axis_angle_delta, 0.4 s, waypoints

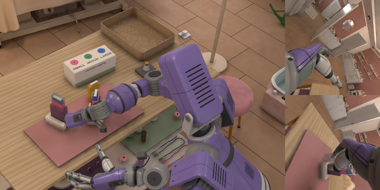R 626 -202 132, 29 -50 -82, 87 49 1, 13, tips 15 25 124, 16 62 126, 7 44 66, -10 41 57. L 417 310 588, 82 -57 -7, -53 -80 26, 96, tips 15 12 123, 21 -106 124, 4 -106 125, -13 -107 122. Base. Camera 163 1115 1697, 9 -71 -70, -98 -18 6

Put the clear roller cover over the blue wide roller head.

right position: -2.9 -8.9 6.7; rotation: -0.02 0.04 -1.00 14.2; gripper: 0.0; thumb: 0.2 1.9 -0.5; index: 0.3 -1.8 -0.6; middle: 0.0 0.1 -0.3; ring: 0.0 0.1 -0.2
left position: -0.1 0.0 0.0; rotation: -0.03 0.63 0.78 0.2
base: 0.0 0.0 0.0
